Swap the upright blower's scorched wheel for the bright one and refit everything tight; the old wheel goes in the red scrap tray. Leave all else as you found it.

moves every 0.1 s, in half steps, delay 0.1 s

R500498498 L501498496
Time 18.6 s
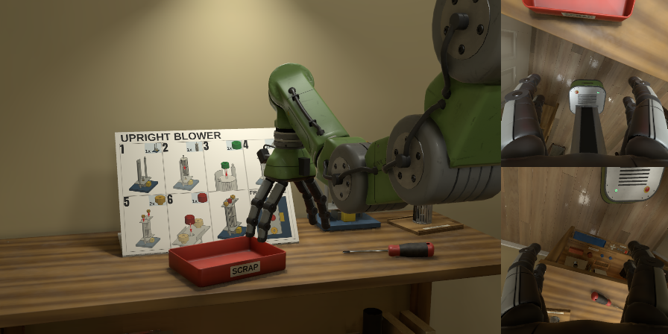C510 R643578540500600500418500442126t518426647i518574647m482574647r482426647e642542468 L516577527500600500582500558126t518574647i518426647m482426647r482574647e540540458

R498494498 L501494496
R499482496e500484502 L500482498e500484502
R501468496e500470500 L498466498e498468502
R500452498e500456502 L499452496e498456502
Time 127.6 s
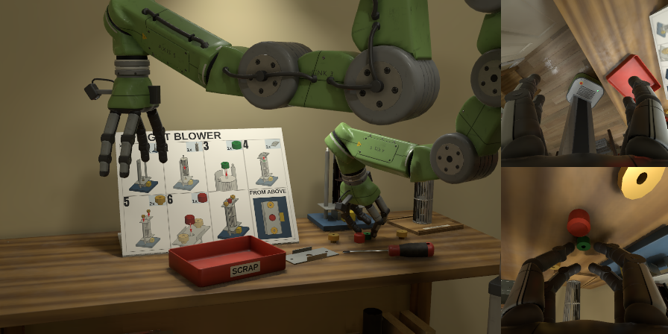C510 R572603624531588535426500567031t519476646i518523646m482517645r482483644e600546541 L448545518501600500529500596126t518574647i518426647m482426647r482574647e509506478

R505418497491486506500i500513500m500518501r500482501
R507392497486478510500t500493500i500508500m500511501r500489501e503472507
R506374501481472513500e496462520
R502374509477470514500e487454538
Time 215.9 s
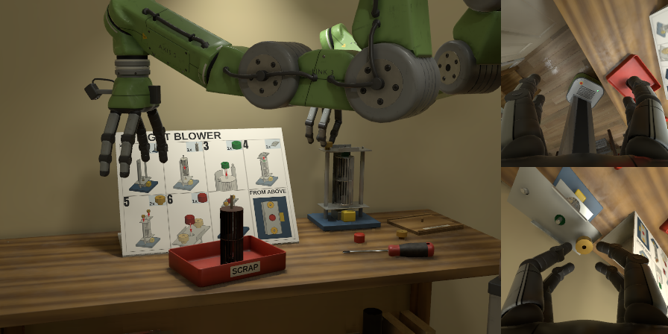C510 R544554654488599506458500409035t518474647i518525647m482525646r482475646e584514583 L448545518501600500529500596126t518574647i518426647m482426647r482574647e510506478

R501498484502390500500
R505496483502390500500
R507496483500390500500
R509498485500390500500
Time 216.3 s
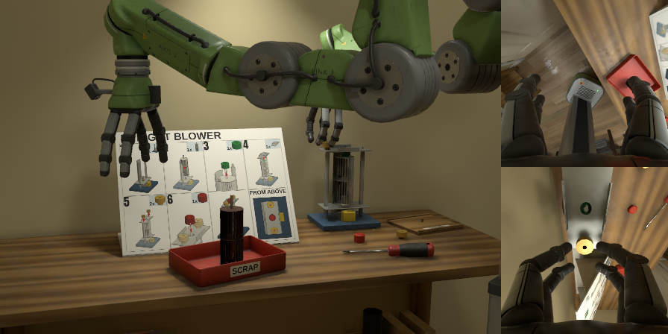C510 R544553651487599495539500408035t518474647i518525647m482525646r482475646e584508585 L448545518501600500529500596126t518574647i518426647m482426647r482574647e510506478

R512498488500390500500
R514498490500390500500
R514500492500390500500
R515502495500390500500e487480506
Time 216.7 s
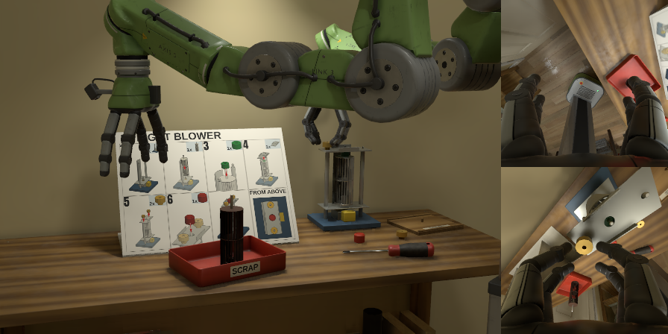C510 R546553648495599486595500467035t518474647i518525647m482525646r482475646e582499587 L448545518501600500529500596126t518574647i518426647m482426647r482574647e510506478

R516502499500390500500e489494504
R514502501500396500500e490498500
R508500502500436500500
R504500499500478500500
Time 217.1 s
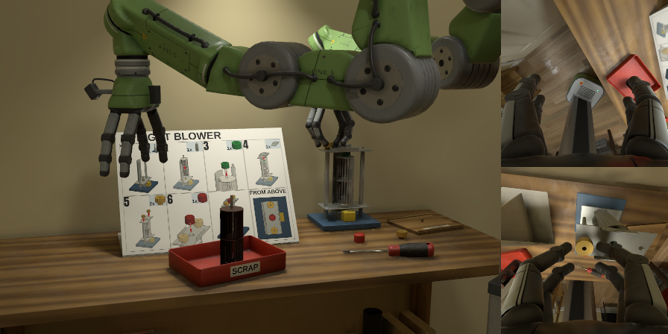C510 R550554648507599487586500552035t518474647i518525647m482525646r482475646e580496587 L448545518501600500529500596126t518574647i518426647m482426647r482574647e510506478

hold
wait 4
R500498498
hold
hold
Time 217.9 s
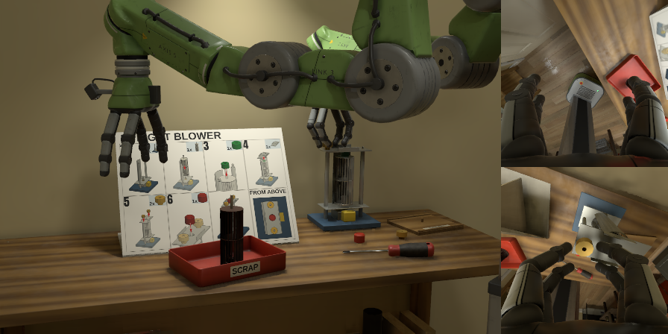C510 R550555648508599488583500555035t518474647i518525647m482525646r482475646e580496587 L448545518501600500529500596126t518574647i518426647m482426647r482574647e510506478

Rt500503500i500497500m500498500r500502500
R500498498t500509500i500491500m500492500r500507500
Rt500512500i500488500m500488500r500511500
R499498496502508500500t500505500i500493500m500489500r500511500
R495498493500546500500t500500499i500500499m500495500r500504500
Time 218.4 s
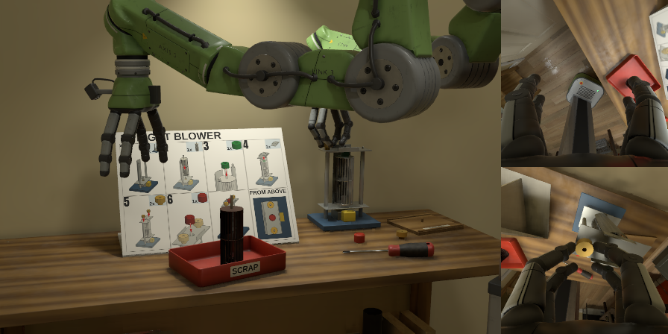C510 R550554648507599488585500553023t518481648i518520648m482515647r482484646e580496587 L448545518501600500529500596126t518574647i518426647m482426647r482574647e510506478

R491500492500584500500t500502499i500496498m500499500r500501500
R489500496500602500500t500515495i500478492m500485493r500514494
R488498498500606500500t500526489i500463482m500470483r500530484
R488498500500606500500t500533482i500454471m500463474r500537475
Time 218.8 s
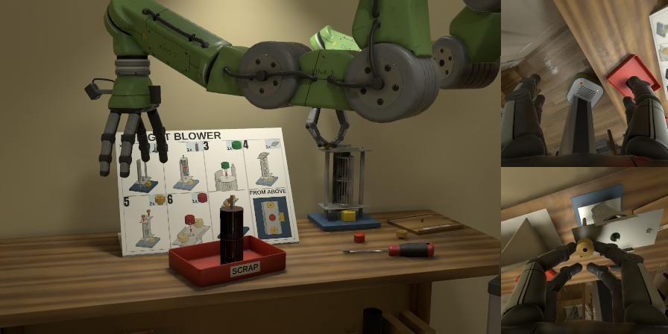C510 R547555648498599486599500485020t518483647i518519647m482505643r482494643e581502588 L448545518501600500529500596126t518574647i518426647m482426647r482574647e510506478

R489500502500606500500m500470479r500530479
R489498504502606500500i500454471r500530479
R491498504502606500500
R493498507500606502500
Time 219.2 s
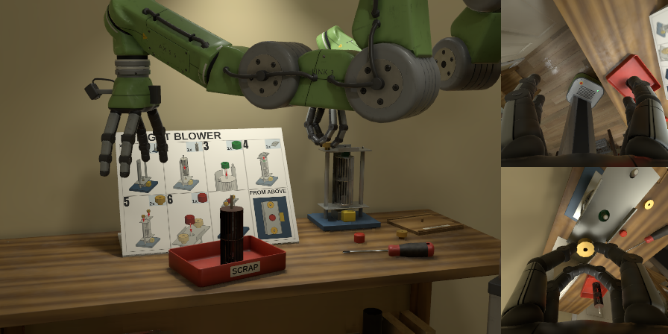C510 R544555650490599491565500424019t518484646i518519647m482504642r482495643e583509587 L448545518501600500529500596126t518574647i518426647m482426647r482574647e510506478

R495498507500606502500
R496498509500606500500
R498500510500606500500
R500498508500608500500
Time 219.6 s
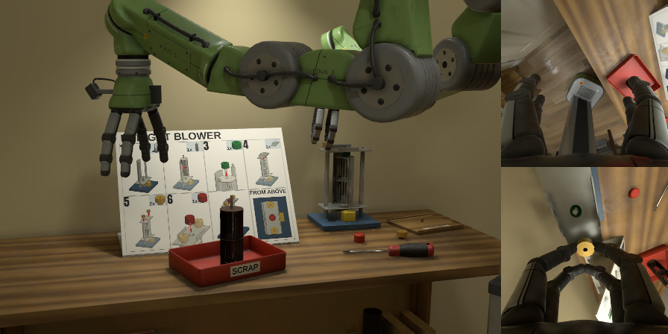C510 R544555653486599501490500400019t518484646i518519647m482504642r482495643e584516585 L448545518500600500529500596126t518574647i518426647m482426647r482574647e510506478

R502498509500606500500
R504500509500606500500
R507498507500606500500
R509498506500606500500
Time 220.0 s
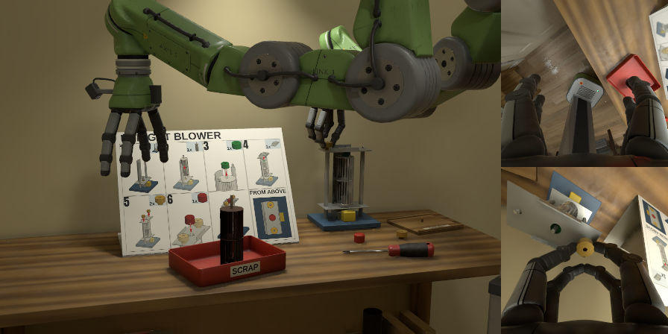C510 R546555656491599511421500438019t519484647i518519647m482504642r482495643e583520584 L448545518500600500529500596126t518574647i518426647m482426647r482574647e510506478

R509498504500608498500
R510498500500608498500
R511498498502602500500
R509498498502576500500
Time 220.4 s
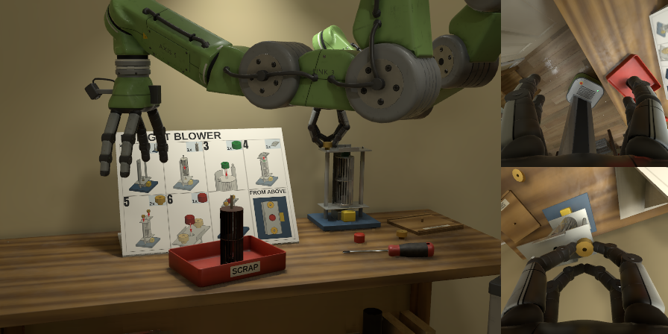C510 R549555656502599514401500514019t518483647i518518647m482504642r482495643e581521583 L448545517501600500529500596126t518574647i518426647m482426647r482574647e510506478

R504498499500550500500
R502498498500538500500
R502498498500534500500t500533482i500456472
R502498498500526500500
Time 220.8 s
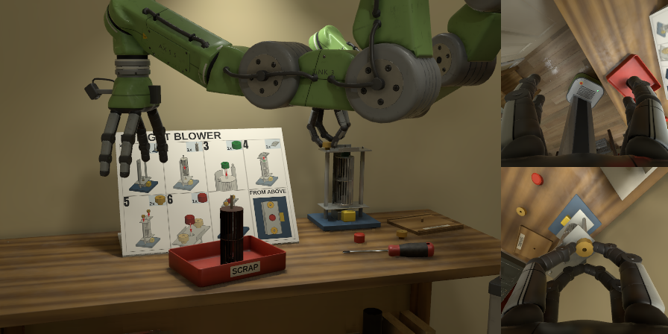C510 R551555655507599512414500551019t518483647i518518647m482504642r482495643e580521584 L448545517501600500529500596126t518574647i518426647m482426647r482574647e510506478

R500498500500516498500
R500498500500512498500
R500498500500512500500
R500498500500512500500
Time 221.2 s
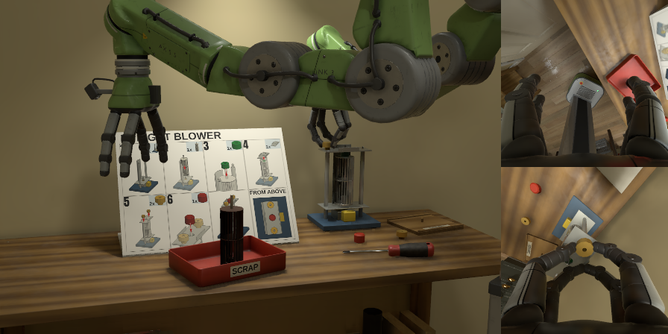C510 R551555655509599511421501562019t518483647i518518647m482504642r482495643e579520584 L448545517501600500529500596126t518574647i518426647m482426647r482574647e510506478

R500498500500512500500
R500498500502512500500
R500498500502512500500
R500498500500510500500
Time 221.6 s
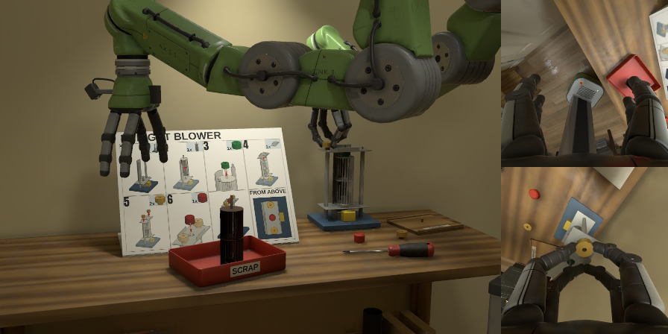C510 R551555655510599510427500569019t518483647i518518647m482504642r482495643e579520585 L448545517501600500529500596126t518574647i518426647m482426647r482574647e510506478

R500498500500510500500
R502498500500512500500
R502498500500512500500
R500498500500512498500
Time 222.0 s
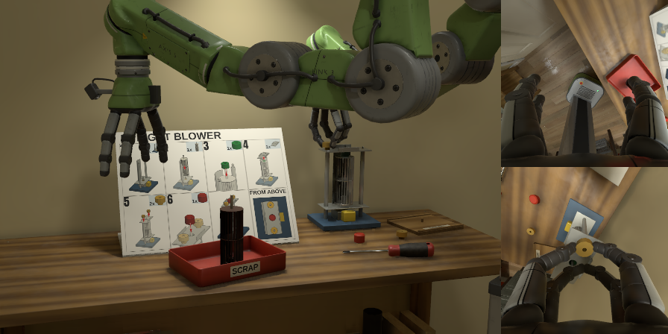C510 R552555654510599509433500575019t518483647i518518647m482504642r482495643e579520585 L448545517501600500529500596126t518574647i518426647m482426647r482574647e509506478

R500498500500512498500
R500498500502512500500
R502498500502512500500
R502498500500512500500
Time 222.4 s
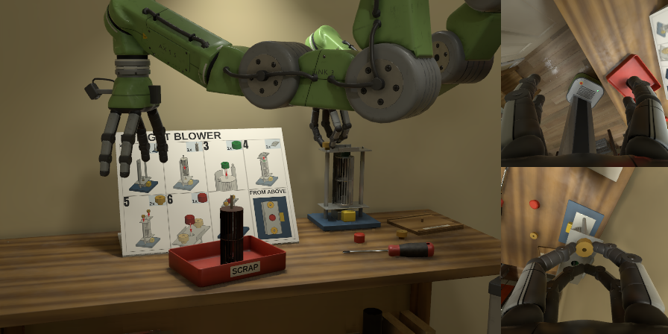C510 R552555654512599508441500581019t518483647i518518647m482504642r482495643e579519585 L448545517501600500529500596126t518574647i518426647m482426647r482574647e510506478

R500498500500512500500
R500498500500512500500
R500498500500512500500
R502500500500496500500
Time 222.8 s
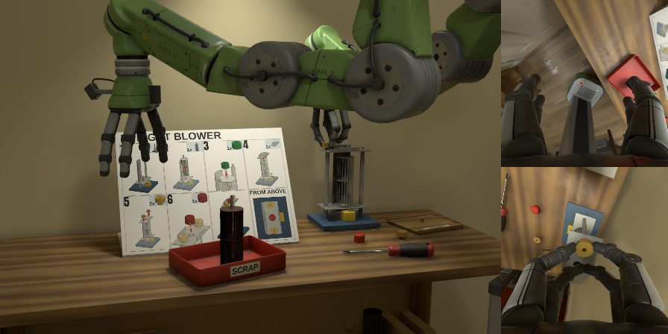C510 R552555654512599507448500585019t518483647i518518647m482504642r482495643e579519586 L448545517501600500529500596126t518574647i518426647m482426647r482574647e510506478

hold
R500498500
hold
hold
R500500498500508500500
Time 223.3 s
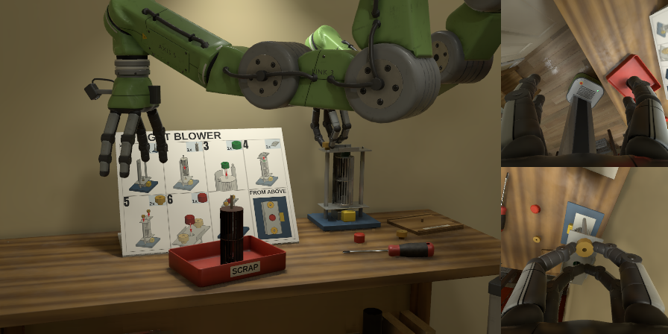C510 R552555654512599507446500584019t518483647i518518647m482504642r482495643e579519585 L448545517501600500529500596126t518574647i518426647m482426647r482574647e510506478

R503500496500518500500
R503498496500522500500
R503498496500522498500
hold
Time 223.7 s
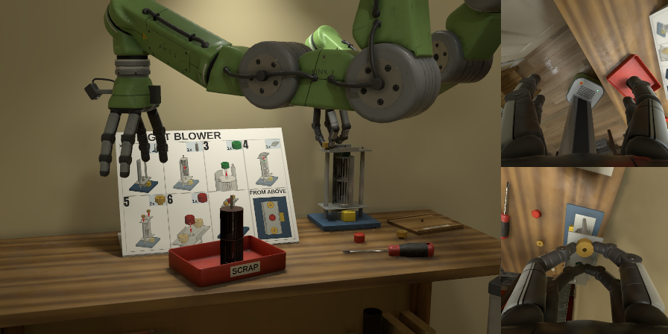C510 R552555653512599506457500590019t518483647i518518647m482504642r482495643e578518586 L448545517501600500529500596126t518574647i518426647m482426647r482574647e510506478

R500498498500504500500
hold
hold
R502498498500514500500
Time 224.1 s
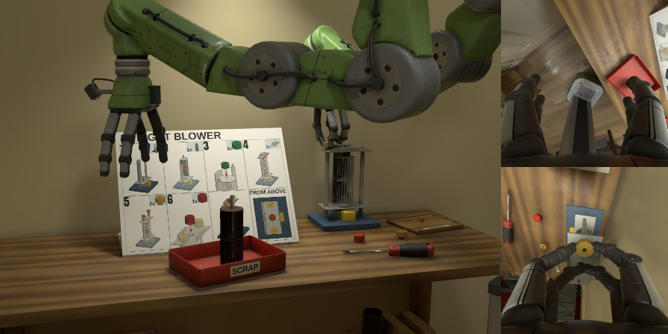C510 R552555653513599505461500592019t518483647i518518647m482504642r482495643e578518586 L448545517501600500529500596126t518574647i518426647m482426647r482574647e510506478

R503498496500528500500e498488502
R501498494500534498500
R501498494500534498500
R503498496500520500500
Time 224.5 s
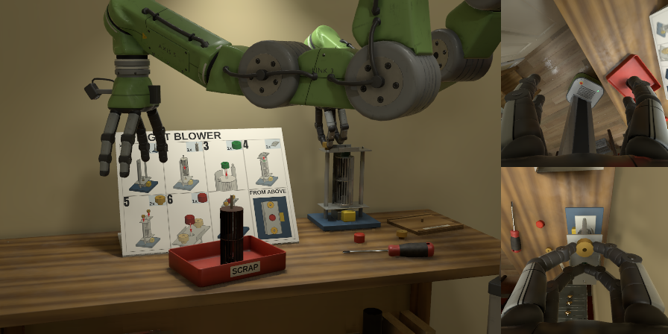C510 R552555652514599503477500597019t518483647i518518647m482504642r482495643e578517586 L448545517501600500529500596126t518574647i518426647m482426647r482574647e510506478

R502498498e500492500
R502498498502502500500t501533481i499456473
R504498499
R504498499500500500500
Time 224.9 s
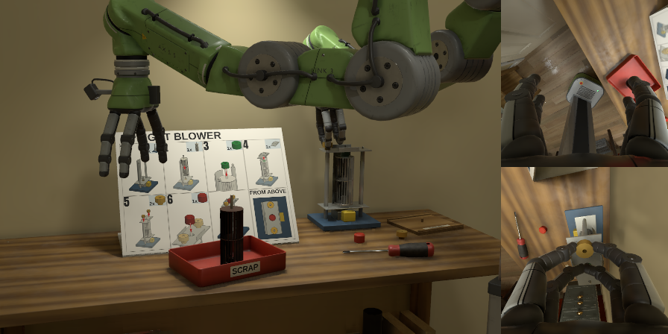C510 R552555652514599502486500599018t519483646i518518647m482504642r482495643e578516586 L448546517501600500529500596126t518574647i518426647m482426647r482574647e510506478

hold
R504498499500502500500
R505498497500514500500
R505498497500526500500
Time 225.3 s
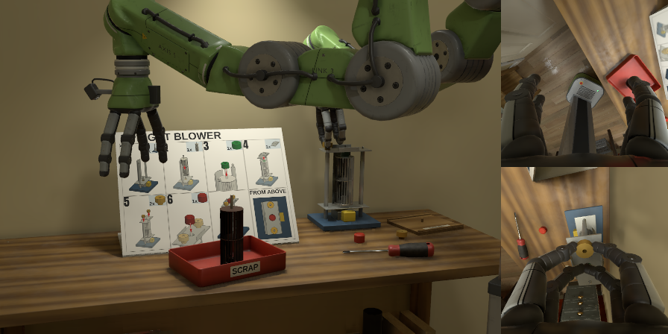C510 R552555652513599502487500599018t519484646i518518647m482504642r482495643e578516586 L448545517501600500529500596126t518574647i518426647m482426647r482574647e510506478

R505498495500532500500e499484504
R507498495500534498500
R507498495500534498500
R505498495500532500500e499486504
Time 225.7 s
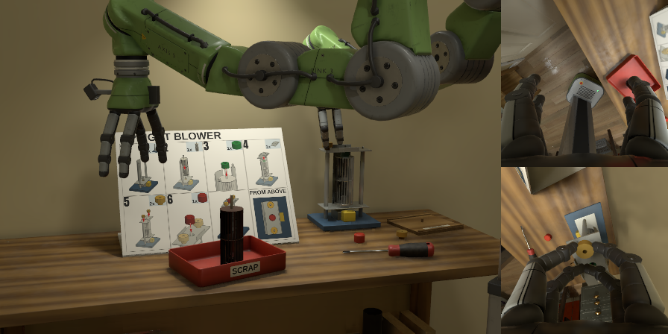C510 R551555651514599498512500599018t519484646i518518647m482504642r482495643e578514587 L448546517501600500529500596126t518574647i518426647m482426647r482574647e510506478

R507498495500520500500
R507498497500508500500
hold
R509498498
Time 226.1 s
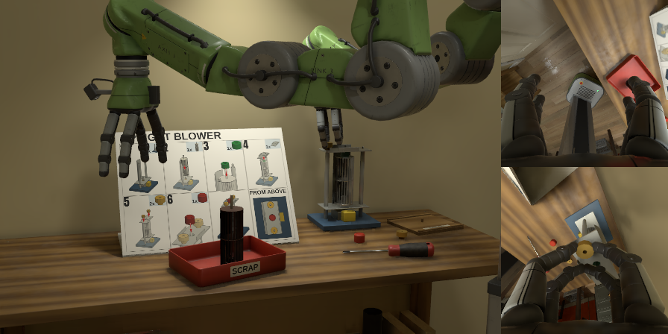C510 R551555651513599497523500597018t519484646i518518647m482504642r482495643e578512587 L448546518501600500529500596126t518574647i518426647m482426647r482574647e510506478

R503498496500500500500 L502494498
hold
hold
hold
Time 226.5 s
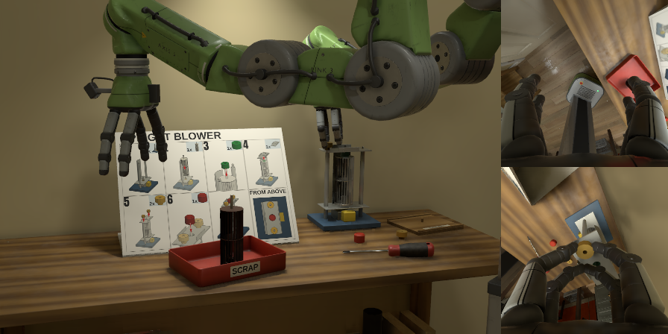C510 R551555651513599497523500597017t519484646i518518647m482504642r482495643e578512587 L448545518501600500529500596126t518574647i518426647m482426647r482574647e510505478

R509496498t500527486i500461478m500474483r500526483
R511494498t500512495i500482493m500488494r500512494 L503498496
Rt500499500i500500501m500500501r500500501
Ri500501500m500501500r500499500
Rt500499500i500501500m500501500r500499500
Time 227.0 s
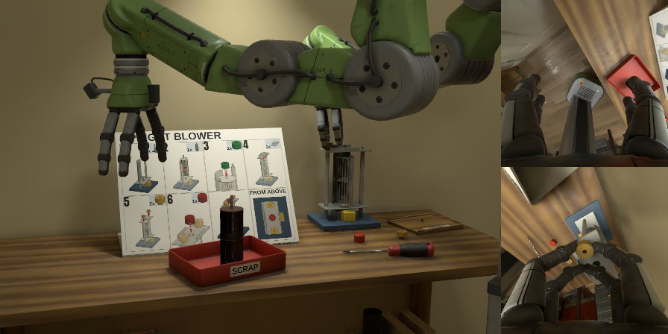C510 R551555651513599497523500597022t519482647i518519648m482506643r482493644e579512587 L448545518501600500529500596126t518574647i518426647m482426647r482574647e510505478

R507494497500502500500t500499499i500501499m500501499r500499499
R505482497t500497499i500503499m500504500r500496500
R503468496500498500500t500493499i500507499m500514502r500487502
R505458495500488498500t500493500i500505500m500516503r500486503e501460496
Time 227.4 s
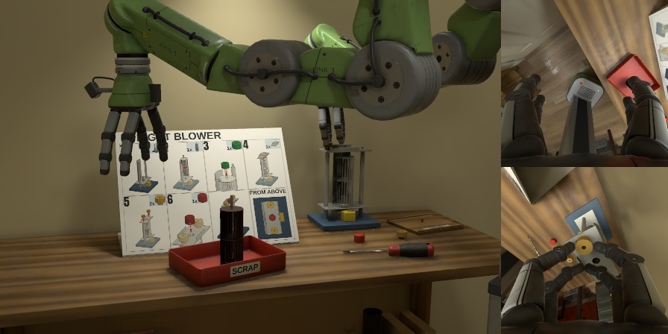C510 R552553651513599497524500597026t519479646i518521647m482507643r482491643e579511587 L448545517501600500529500596126t518574647i518426647m482426647r482574647e510505478

R516458489500476498500t500497500r500488502e509456487
R539472475500454500500m500508501r500493501e527472466
R562488465498430500500t500501501m500504501e543484445
R573500459498412500500e552498433
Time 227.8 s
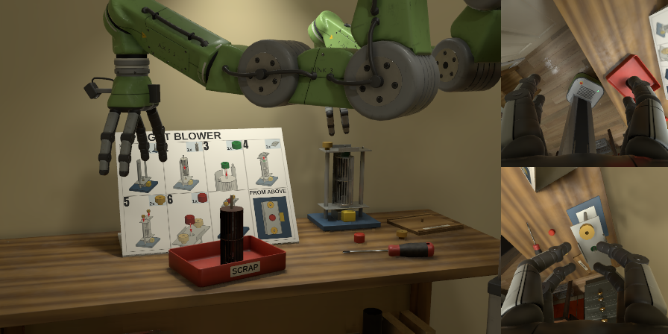C510 R558546648514599501497499600036t519474646i518526647m482524646r482476646e585504579 L448545518501600500529500596126t518574647i518426647m482426647r482574647e510505478

R573508459498400500500e552514431
R566518464498396498500
R557526466498394498500
R549534469498394498500e539538444 Le498498502
